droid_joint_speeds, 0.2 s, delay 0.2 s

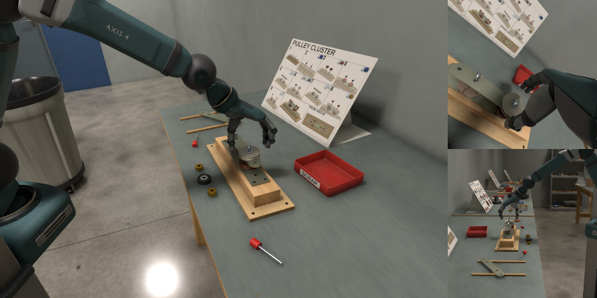R joints 64 19 106 17 0, 322 -509 127, 0 0 -100, 43 -90 0, 75, tips 15 1 124, 21 92 125, 4 92 125. Torso joints 580. Base. Camera -323 -593 505, 84 20 -51, 19 -98 -7

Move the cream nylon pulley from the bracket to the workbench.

[0.00, 0.06, 0.00, -0.06, 0.00, 0.22, 0.000, 0.000, 0.000, 0.000, 0.000, 0.000, 0.000, 0.000, 0.000, 0.000, 0.000, 0.000, 0.00]
